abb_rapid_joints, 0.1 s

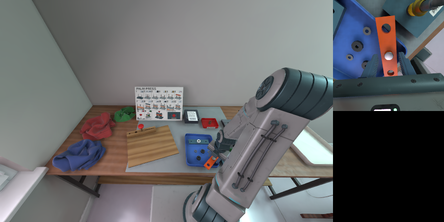R joints 40 24 13 143 -21 15 -140, 329 -146 866, 0 0 -100, -75 -66 0, 44. Torso joints 535. Base. Head 0 42. Camera 7 150 1554, 74 0 -67, 0 -100 0
MoveAbsJ [40.2,23.9,12.9,142.7,-20.8,14.8,-139.7], vmax, fine, tool0;
g_MoveTo 44.1;
Set_torso [535.4];
Set_base [0.0,0.0,0.0];
Set_head [0.1,42.0];

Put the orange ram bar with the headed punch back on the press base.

MoveAbsJ [39.8,24.1,12.5,142.7,-21.1,14.4,-139.4], vmax, fine, tool0;
